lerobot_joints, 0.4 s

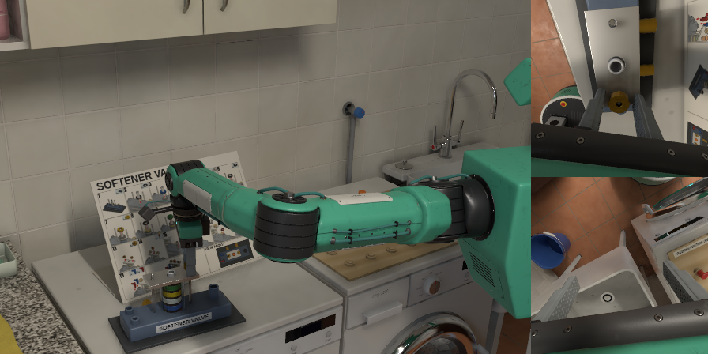R joints 82 66 -62 122 98 -109 56, 460 -332 216, 0 0 -100, 0 100 0, 110. L joints 66 118 -73 102 -80 83 74, 275 724 142, 1 -1 -100, 100 -3 1, 36. Torso joints 607. Base. Camera -1030 911 869, 90 -25 -37, -26 -97 2
{"right_j1.pos": 81.7, "right_j2.pos": 66.5, "right_j3.pos": -62.0, "right_j4.pos": 121.6, "right_j5.pos": 98.1, "right_j6.pos": -109.1, "right_j7.pos": 55.6, "right_grip.pos": 100, "left_j1.pos": 66.4, "left_j2.pos": 117.6, "left_j3.pos": -73.2, "left_j4.pos": 102.1, "left_j5.pos": -79.9, "left_j6.pos": 82.8, "left_j7.pos": 73.8, "left_grip.pos": 33, "t1.pos": 607.4, "forward.pos": 0.0, "left.pos": 0.0, "turn_left.pos": 0.0}

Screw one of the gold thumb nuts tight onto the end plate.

{"right_j1.pos": 81.7, "right_j2.pos": 66.5, "right_j3.pos": -61.9, "right_j4.pos": 121.6, "right_j5.pos": 98.1, "right_j6.pos": -109.1, "right_j7.pos": 55.7, "right_grip.pos": 100, "left_j1.pos": 63.3, "left_j2.pos": 118.0, "left_j3.pos": -71.7, "left_j4.pos": 102.2, "left_j5.pos": -79.0, "left_j6.pos": 81.3, "left_j7.pos": 125.0, "left_grip.pos": 33, "t1.pos": 607.4, "forward.pos": 0.0, "left.pos": 0.0, "turn_left.pos": 0.0}
